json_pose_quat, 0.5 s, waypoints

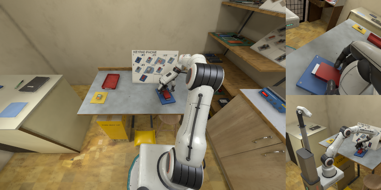R 576 -9 39, -21 -6 -97, -28 96 0, 23, tips 24 36 155, 24 98 156, 9 62 105, -14 57 94, -30 56 84. Base. Head 3 49. Camera 20 160 650, 65 3 -76, 5 -100 0
{"arm": {"position": [0.576, -0.009, 0.039], "rotation": [0.112, 0.140, -0.984, 0.017], "gripper": 0.023, "thumb": [0.024, 0.036, 0.155], "index": [0.024, 0.098, 0.156], "middle": [0.009, 0.062, 0.105], "ring": [-0.014, 0.057, 0.094], "little": [-0.030, 0.056, 0.084]}, "base": [0.000, 0.000, 0.000], "head": [0.052, 0.856]}

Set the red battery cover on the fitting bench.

{"arm": {"position": [0.576, -0.010, 0.040], "rotation": [0.111, 0.137, -0.984, 0.018], "gripper": 0.008, "thumb": [0.025, 0.044, 0.152], "index": [0.026, 0.089, 0.154], "middle": [0.009, 0.062, 0.098], "ring": [-0.014, 0.057, 0.088], "little": [-0.029, 0.057, 0.078]}}
